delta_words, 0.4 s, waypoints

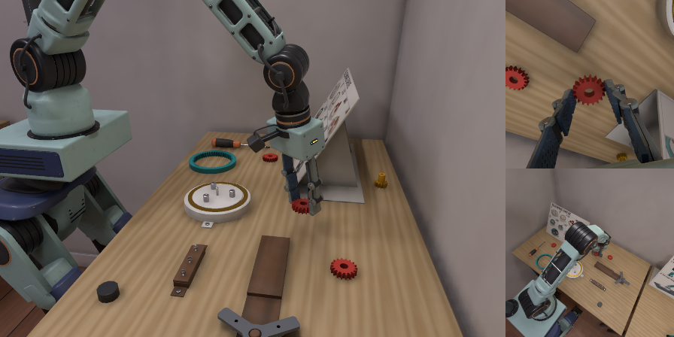R 103 379 672, 17 98 13, -61 0 79, 48. Base. Camera 466, 0 42 91, 100 1 0

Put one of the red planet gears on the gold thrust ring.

R left 148 up 3 away 64 ccw 9 close 4 B500500500
